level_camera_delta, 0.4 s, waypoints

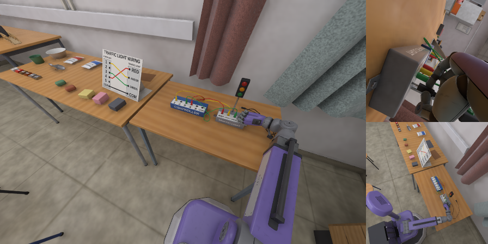R 366 536 533, -10 31 94, -99 1 -11, 0, tips 19 35 103, 19 58 104, 7 34 78, -8 30 70, -17 31 63. Base. Head 23 49. Camera 610, 0 75 66, 100 0 0

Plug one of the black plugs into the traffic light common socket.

R500500500t499502499i500498498m500500499r499500499l500500501 B500500500 E500500
